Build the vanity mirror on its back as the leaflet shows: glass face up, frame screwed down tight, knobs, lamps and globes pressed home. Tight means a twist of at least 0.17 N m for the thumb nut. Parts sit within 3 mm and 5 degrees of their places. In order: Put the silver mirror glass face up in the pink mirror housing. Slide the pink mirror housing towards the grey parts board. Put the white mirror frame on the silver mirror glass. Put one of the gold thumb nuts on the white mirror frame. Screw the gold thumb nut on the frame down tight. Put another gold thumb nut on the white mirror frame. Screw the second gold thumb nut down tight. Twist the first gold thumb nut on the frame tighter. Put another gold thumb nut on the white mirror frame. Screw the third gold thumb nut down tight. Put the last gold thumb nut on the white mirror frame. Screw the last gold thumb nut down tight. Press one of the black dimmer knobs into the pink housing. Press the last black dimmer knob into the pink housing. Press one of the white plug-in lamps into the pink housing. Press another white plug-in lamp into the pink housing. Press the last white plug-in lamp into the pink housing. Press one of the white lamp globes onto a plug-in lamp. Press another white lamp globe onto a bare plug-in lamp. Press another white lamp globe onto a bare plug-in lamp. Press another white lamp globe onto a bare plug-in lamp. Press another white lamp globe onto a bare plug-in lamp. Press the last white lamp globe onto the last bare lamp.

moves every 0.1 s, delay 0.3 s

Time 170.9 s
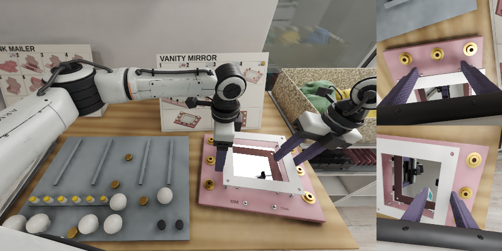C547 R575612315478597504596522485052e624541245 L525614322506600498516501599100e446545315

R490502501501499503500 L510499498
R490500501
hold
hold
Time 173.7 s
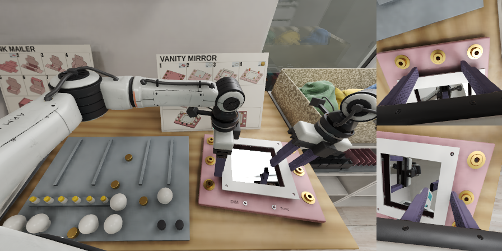C547 R575619315477597504596523486052e623544245 L524620322505600499515500599100e447548315

hold
R490501501 L509500498
R490501501
L509500498
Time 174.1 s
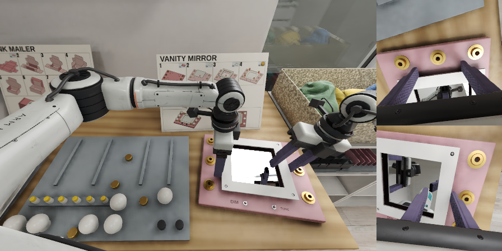C547 R575620315477597503596523486052e623544245 L524621322504600498515501599100e447548315

R490500501
L509499498
hold
hold
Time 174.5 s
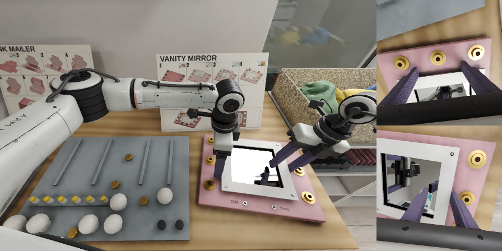C547 R575621315477597503596523486052e623544245 L524622322504600498515501599100e447548315

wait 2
R491499501 L508498499
R492499500
R493499500500500503500 L507498499
R494499500500500502500 L505498499500500498500
R494500501 L504499500
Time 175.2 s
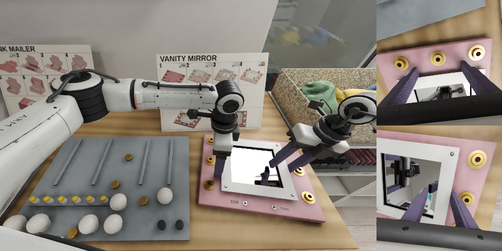C547 R575621315477597503596524486052e623545246 L524622322504600498515501599100e447549315

R496500501 L504499500500499499500
R497499500 L504499500
R498499500500500501500 L503499500500500499500
L502499501
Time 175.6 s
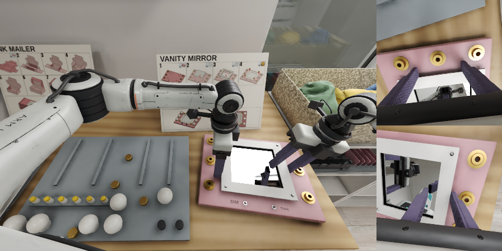C547 R575621315477597503596524486051e623545246 L524622322504600498515501599100e447549315

R499500500 L501500501
R500499500501500500500 L500500500500499500500
R501499500 L499499500
hold
